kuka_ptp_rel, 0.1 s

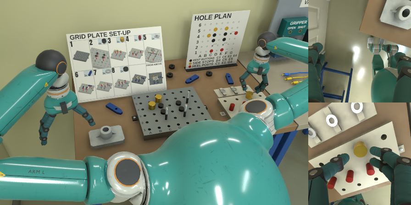R joints 101 129 -77 116 -70 84 -42, 335 -509 70, -1 0 -100, -60 -80 1, 37, tips 0 -28 145, 12 26 147, -12 26 147. L joints 143 104 -80 128 -56 104 -32, 339 298 189, 0 1 -100, 0 -100 -1, 126, tips 0 75 145, 12 -74 147, -12 -74 147. Torso joints 380. Base. Camera -269 360 787, 65 -39 -65, -49 -87 3

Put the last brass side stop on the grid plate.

R: GRIP(41.5)
